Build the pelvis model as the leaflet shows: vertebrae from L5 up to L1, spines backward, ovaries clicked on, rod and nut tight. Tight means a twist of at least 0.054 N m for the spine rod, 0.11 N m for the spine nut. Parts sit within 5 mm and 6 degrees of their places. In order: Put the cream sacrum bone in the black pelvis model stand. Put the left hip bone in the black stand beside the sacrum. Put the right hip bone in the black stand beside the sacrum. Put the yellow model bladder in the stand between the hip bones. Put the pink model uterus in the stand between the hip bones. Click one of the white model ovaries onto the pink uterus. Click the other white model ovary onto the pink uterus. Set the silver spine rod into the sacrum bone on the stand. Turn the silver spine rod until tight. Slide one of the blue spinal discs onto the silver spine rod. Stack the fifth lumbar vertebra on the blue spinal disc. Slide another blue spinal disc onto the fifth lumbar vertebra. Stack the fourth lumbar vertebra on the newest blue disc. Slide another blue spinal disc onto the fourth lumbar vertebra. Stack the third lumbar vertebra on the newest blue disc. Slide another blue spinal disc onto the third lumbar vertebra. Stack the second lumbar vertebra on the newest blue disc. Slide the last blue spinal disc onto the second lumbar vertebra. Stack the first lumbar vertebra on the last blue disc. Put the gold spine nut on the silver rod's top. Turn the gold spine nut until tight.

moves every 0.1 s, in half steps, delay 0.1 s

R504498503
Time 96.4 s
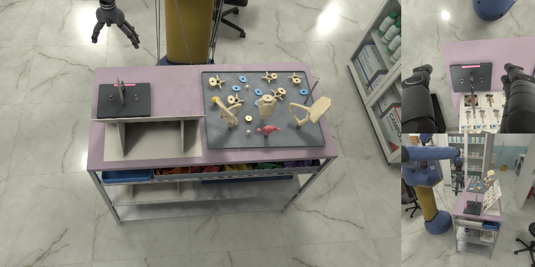C560 R426764515500600500600500496152t500408677i515590678m485590678e339666576

R502494504
R501486502e496494502
R503476501e496484502
R504468503e498474501
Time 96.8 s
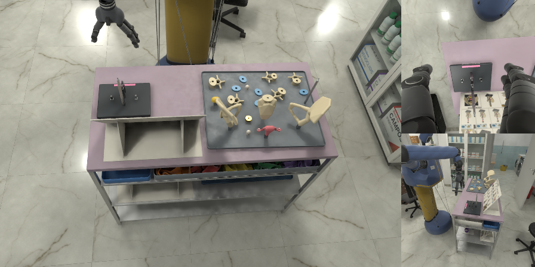C560 R426761515500600500600500496152t500408677i515590678m485590678e339664576

R504460503e496468502
R503450501e496462502
R502444504e497458504
R502446504e497460504
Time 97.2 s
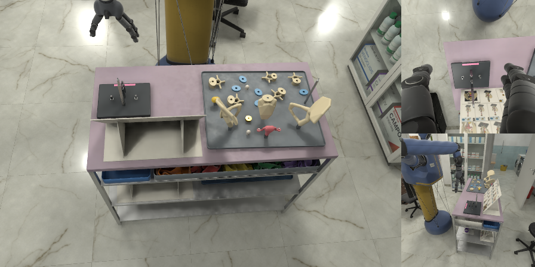C560 R426752515500600500600500496152t500408677i515590678m485590678e339655577

R504452503e496462502
R503458501e496464502
R503460501e496466502
R504458503e496466502
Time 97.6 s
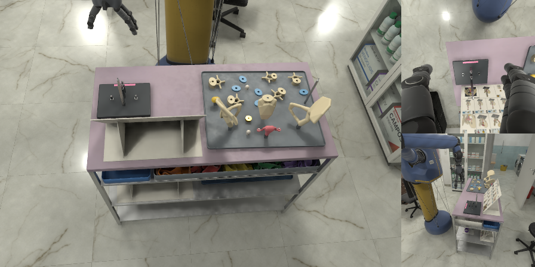C560 R426742514500600500600500496152t500408677i515590678m485590678e339646577

R502456504e496464502
R502456504e496462502
R504454503e496462502
R504456503e496464502
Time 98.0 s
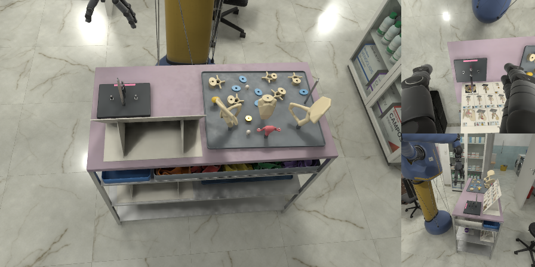C560 R426733515500600500600500496152t500408677i515590678m485590678e339637577

R504456503e496464502
R504454503e496464502
R503456501e496464502
R501458502e496466502
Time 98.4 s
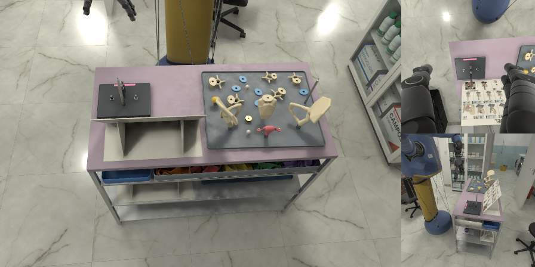C560 R426725515500600500600500496152t500408677i515590678m485590678e339630576

R502458504e495466503
R504454503e496462502
R504454503e496462502
R504456503e496464502
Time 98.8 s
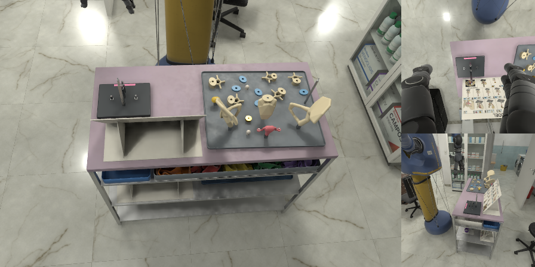C560 R426715515500600500600500496152t500408677i515590678m485590678e339619576

R504456503e496464502
R504456503e496462502
R502460504e495464503
R502470504e494470501
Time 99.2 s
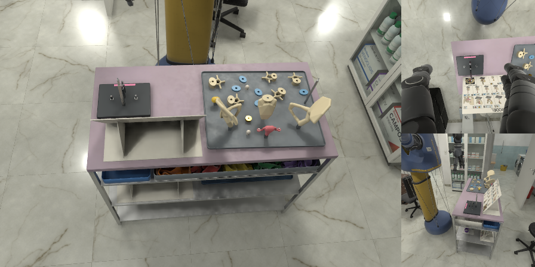C560 R426707515500600500600500496152t500408677i515590678m485590678e339610576

R504480503
hold
hold
hold
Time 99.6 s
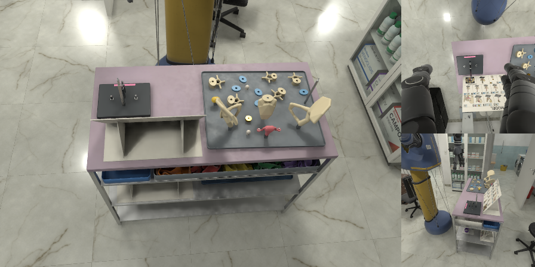C560 R426705515500600500600500496152t500408677i515590678m485590678e339607576

hold
hold
B502502506
B507506516
B512510528
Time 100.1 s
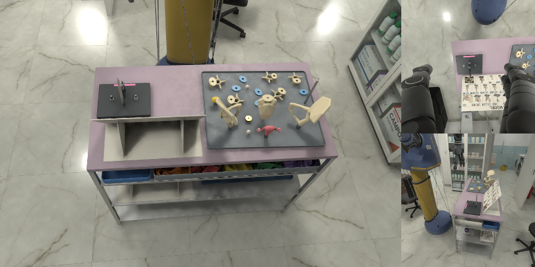C560 R430704512501600500600499498152t500408677i515590678m485590678e342607571

B516514539
B519518549
B523521558
B526524566
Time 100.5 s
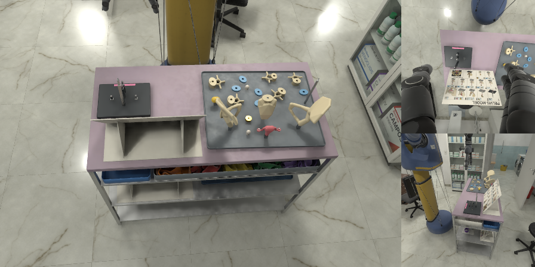C560 R455705496500600501600500510152t500408677i515590678m485590678e358607549

B528527572
B530529576
B531529579
R502496504 B531530580
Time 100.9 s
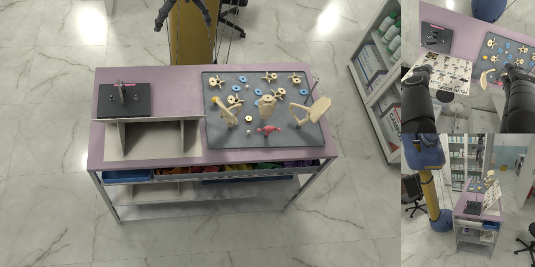C560 R505704478500600500595500531152t500408677i515590678m485590678e397607510

B530529577
B529527574
B527526569
B524523562
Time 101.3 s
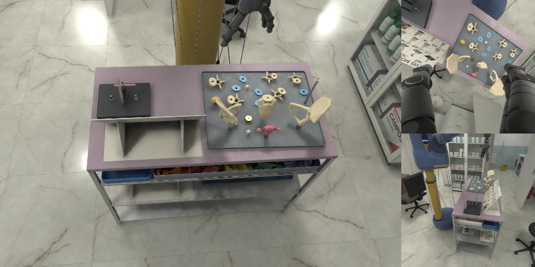C560 R567705469500600501584500554152t500408677i515590678m485590678e460607471

B521519554
B518516544
B513512532
B509508521
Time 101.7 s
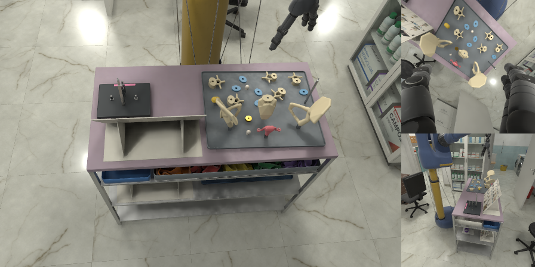C560 R600705472500600501576500565152t500408677i515590678m485590678e493607458

B504504510
hold
hold
hold
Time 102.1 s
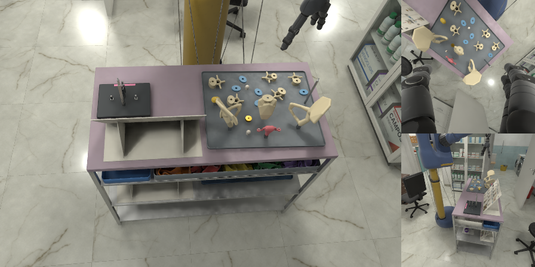C560 R603704473500600500575500566152t500408677i515590678m485590678e498607457

hold
hold
hold
hold
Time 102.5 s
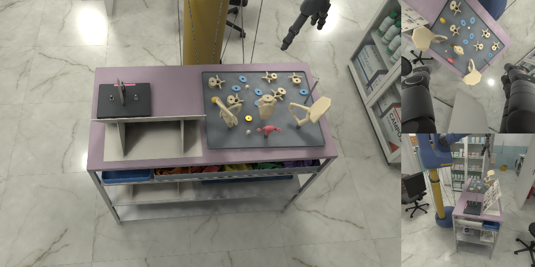C560 R604705472500600501575500566152t500408677i515590678m485590678e499607457

hold
hold
R497506504500496500500t500503500i500497500m500497500e494502501
R496518500500490500500t500512500i500489500m500489500e490496503
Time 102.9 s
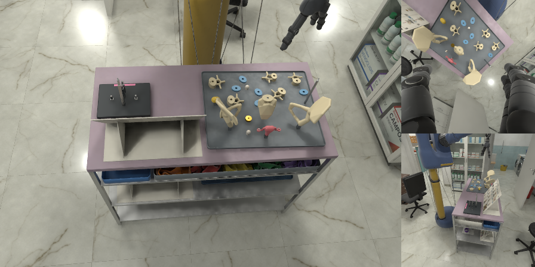C560 R604705472500600500575500566152t500408677i515590678m485590678e498607457

R491542496497484499500i500488500m500488500e489492506
R486568494497480499500t500510499i500489499m500489499e487494505
R480592492497476499500t500508499i500490499m500490499e488522495
R479604491496472497500t500507500i500489500m500489500e484548486
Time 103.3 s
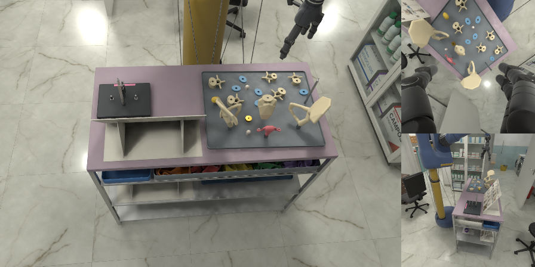C560 R601719470500600499564501577129t500423677i515574678m485574678e498606458

R476610490496468497500t500506500i500488500m500488500e483558484
R475602491495466498500t500506500i500487500m500487500e484556486
R476594493495464498500t500507500i500488500m500488500e489556488
R480588492494462501500t500508500i500488500m500488500
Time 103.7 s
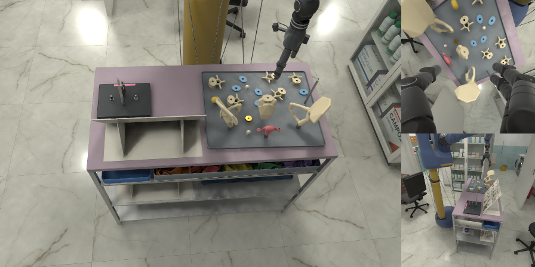C560 R596742467501600497542502591106t500431677i515559678m485559678e496617454

R486582494494462501500t500509500i500488500m500488500e495560487
R487578498492464502500t500509500i500495500m500495500
R487576498492464502500t500509500i500495500m500495500
R488576495492464502500t500510500i500498500m500498500e494570489
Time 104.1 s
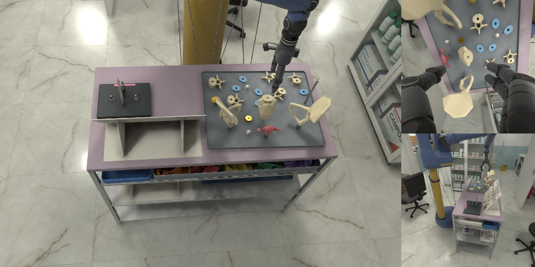C560 R593758465500600493519507598087t500440677i515550678m485550678e497625452

R493576495492468502500t500503500i500499500m500499500e499572489
R494574497493474504500t500504500i500494500m500494500
R499554498495482503500t500503500i500499500m500499500
R501534502497490499500t500505500i500497500m500497500
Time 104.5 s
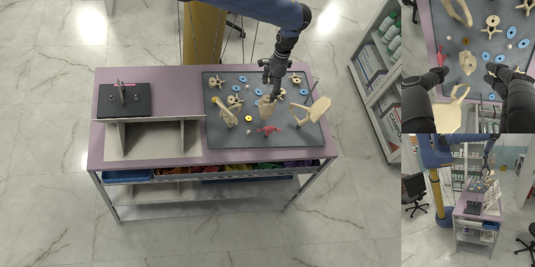C560 R592776463499599488495511599075t500448677i515546678m485546678e501639449

R500514504t500503500i500502500m500502500
R497502504
hold
hold
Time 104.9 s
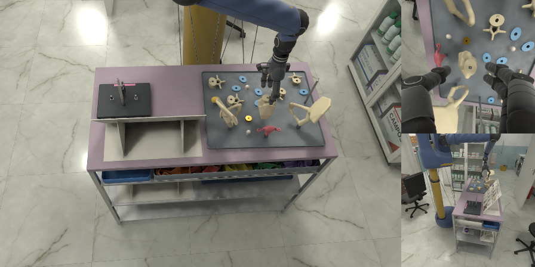C560 R592778463500599488494512599074t500451677i515547678m485547678e500640449

hold
hold
R503496505
R503494505
hold
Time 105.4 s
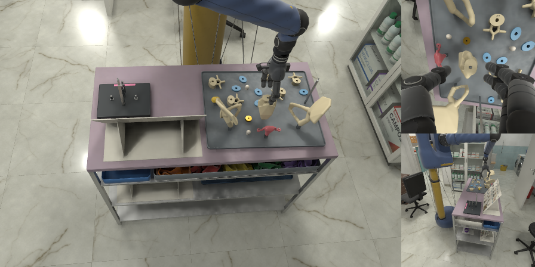C560 R592778463501599488494512599074t500451677i515547678m485547678e500640449

R500496504
hold
hold
R503512501e497522499
R502528499e495544498
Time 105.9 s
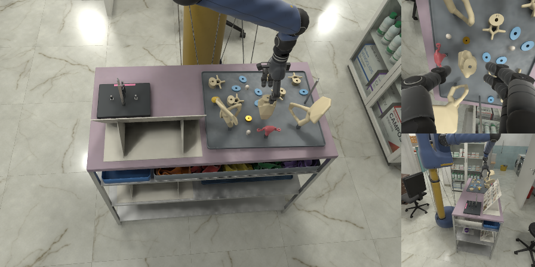C560 R592778463501599488494512599074t500451677i515547678m485547678e501641449

R501546497e496552497
R502556495e507544496
R503546496498500501500
R503528501
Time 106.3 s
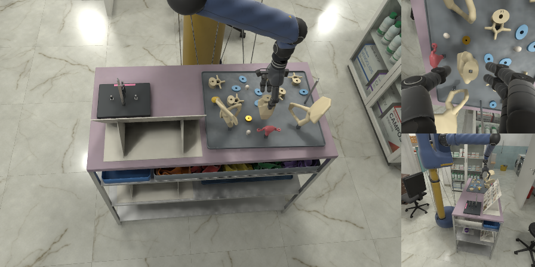C560 R592787462500599488494512599074t500451677i515547678m485547678e502649449

R502510504
hold
R500496504
Rt500504500i500496500m500496500
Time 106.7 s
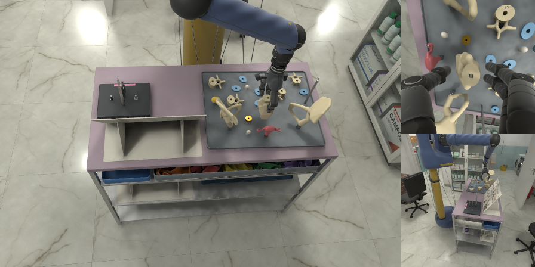C560 R593791462500599488494512599074t500451677i515547678m485547678e503651448

Rt500505500i500495500m500495500
Rt500505500i500495500m500495500
Rt500505500i500495500m500495500
Rt500505500i500495500m500495500
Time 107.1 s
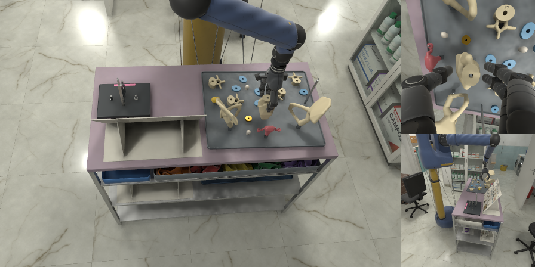C560 R593791462500599488494512599065t500455677i515543678m485543678e503651448

Rt500505500i500495500m500495500
Rt500505500i500495500m500495500
Rt500505500i500495500m500495500
Rt500505500i500495500m500495500
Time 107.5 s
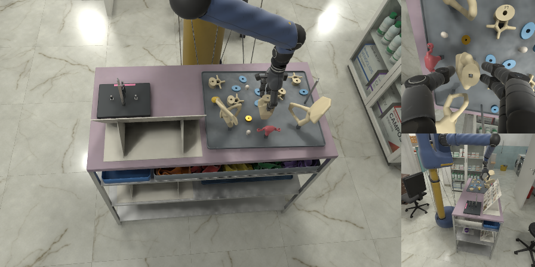C560 R593791462500599488494512599053t500461677i515537678m485537678e503651448

Rt500506500i500495500m500495500
Rt500500499i500495500m500495500
Ri500499500m500499500
Rt500506498i500497499m500497499
Rt500512498i500494498m500494498
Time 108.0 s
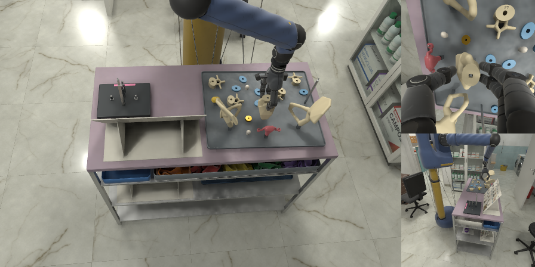C560 R593791462500599488494512599045t500465676i515532678m485533678e503651448

Rt500515497i500492498m500491498
Ri500492498m500491498
hold
Rt500512497
hold
R500496504
R500486504
R501476502497500499500
R499464503
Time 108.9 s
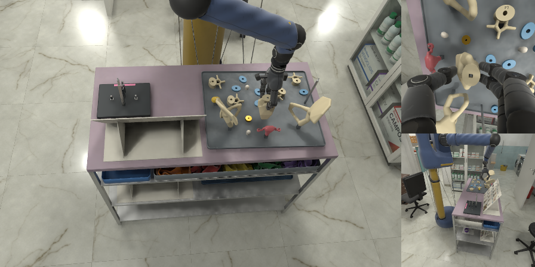C560 R593791462500599488494512599045t500465676i515532678m485533678e503651448

R499460503497500499500
R499462503
R499468503
R501478502
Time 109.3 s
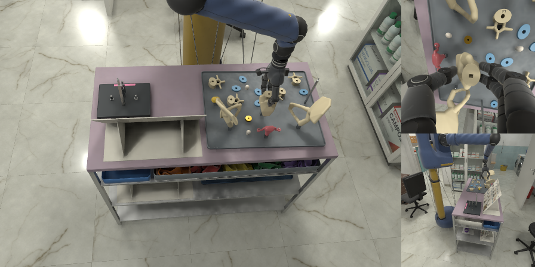C560 R592783462501599486494514599045t500465676i515532678m485533678e500647449

hold
hold
hold
R494484506
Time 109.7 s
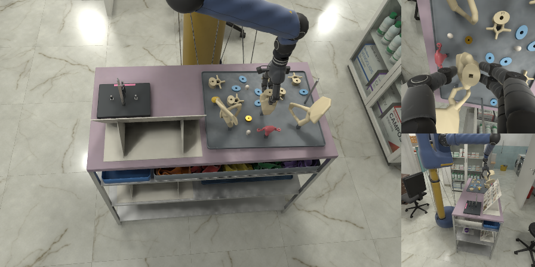C560 R593781461500599486494514599045t500465676i515532678m485533678e500646449

R485468510e472484506
R461452516501500497500e438480515
R434444521501500497500e402484525
R413448524502500495500e373496538
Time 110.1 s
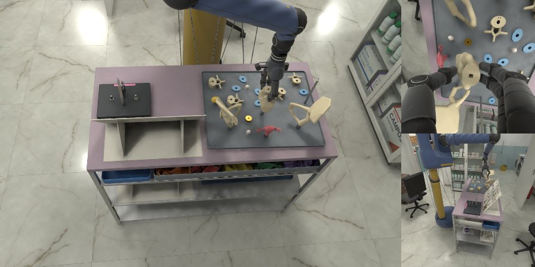C560 R588776463501599486494514599045t500465676i515532678m485533678e494643450

R402460525502498495500e361508549
R397462527503498496500e355514559
R401464527501500497500e365516565
R402470525501500497500e368524575
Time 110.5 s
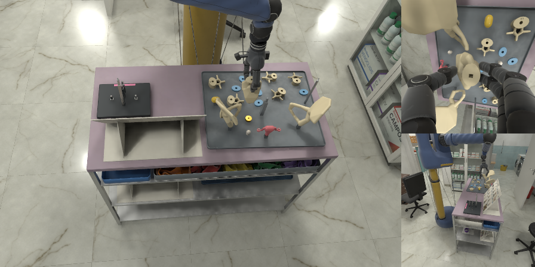C560 R565765468506599488494513599045t500465676i515532678m485533678e458644463

R403478522e365534583
R407482517502500499500
R407486513502500499500
R406490511
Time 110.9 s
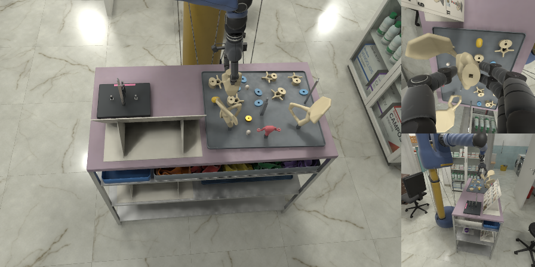C560 R547761471508599488494512599045t500465676i515532678m485533678e437650477

R404490510500500500500
R400490508500500500500
R397492507
R395494506
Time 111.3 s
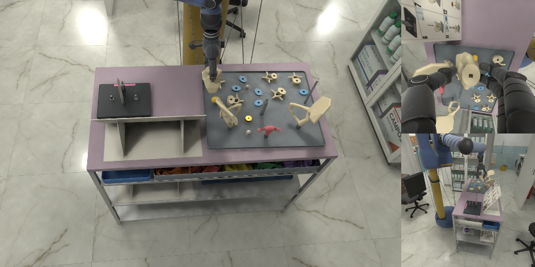C560 R523759472510599489494512599045t500465676i515532678m485533678e409663506

R394494504
R394494502
R391496499499498503500
R389498495
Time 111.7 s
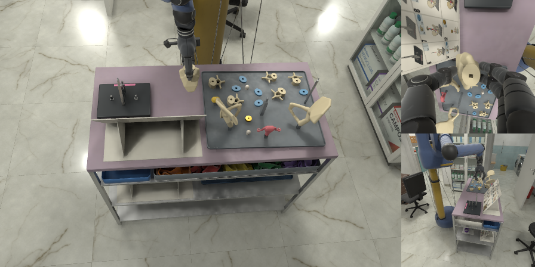C560 R503759472510599489494512599045t500465676i515532678m485533678e398670526

R391494495497500504500
R396490496e472494592
R396488496498500505500
R395488494498500505500
